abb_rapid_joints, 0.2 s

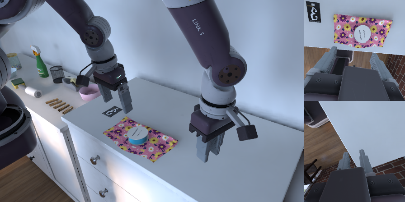R joints 42 41 16 93 7 33 -123, 382 -460 131, 2 7 -100, 97 -26 0, 28. L joints -49 38 18 87 -10 32 53, 381 -150 157, 14 -1 -99, -8 -100 0, 89. Torso joints 915. Camera 4 -630 519, 64 57 -52, 64 -77 -5
T_ROB_R: MoveAbsJ [42.0,40.5,15.5,92.8,6.8,32.8,-122.6], vmax, fine, tool0;
T_ROB_R: g_MoveTo 27.7;
T_ROB_L: MoveAbsJ [-49.1,38.4,17.6,86.7,-10.5,31.8,53.2], vmax, fine, tool0;
T_ROB_L: g_MoveTo 88.5;
Set_torso [915.2];

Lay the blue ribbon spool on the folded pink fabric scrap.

Stop;
